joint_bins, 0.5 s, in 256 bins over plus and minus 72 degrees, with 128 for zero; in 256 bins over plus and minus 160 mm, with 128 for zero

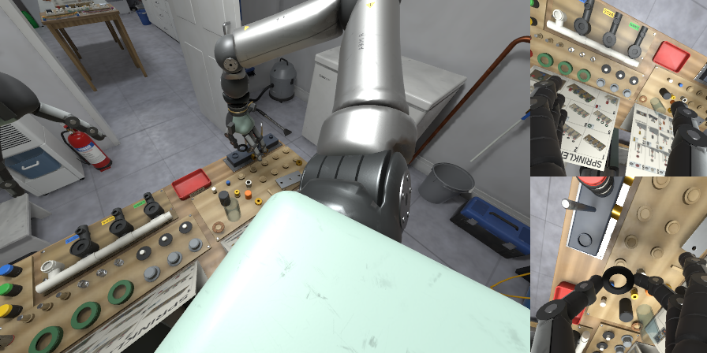R joints -31 117 18 111 -66 16 -62, 443 -456 137, 0 1 -100, -99 -14 -1, 34, tips 0 -27 145, 23 78 145, 0 25 146, -23 80 145. L joints 133 -14 -121 57 -83 57 -118, 556 -67 363, 0 0 -100, 0 -100 0, 126, tips 0 76 145, 23 -74 147, 0 -74 147, -23 -74 147. Torso joints 730. Camera 95 -66 621, 33 -52 -79, -84 -54 0

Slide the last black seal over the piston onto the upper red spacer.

129 131 122 102 125 139 114 39 128 128 128 128 128 128 128 128 128 128 128 128 128 128 128 128 128 128 128 255 128 128 128 128 128 128 128 128 128 128 128 128 128
